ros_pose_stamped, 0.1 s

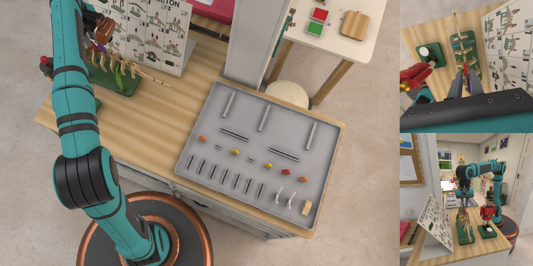R 612 416 240, 0 0 -100, 100 1 0, 18. Base. Camera 136 -189 1146, 32 13 -94, 39 -92 1
pose: {position: {x: 0.6117, y: 0.4163, z: 0.2401}, orientation: {x: 0.703, y: 0.711, z: 0.000, w: 0.000}}
gripper: {position: 0.0182}
base: {forward: 0.0000, left: 0.0000, turn_left: 0.000}

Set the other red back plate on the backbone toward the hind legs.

pose: {position: {x: 0.6075, y: 0.3836, z: 0.2666}, orientation: {x: 0.703, y: 0.711, z: -0.001, w: 0.000}}
gripper: {position: 0.0232}
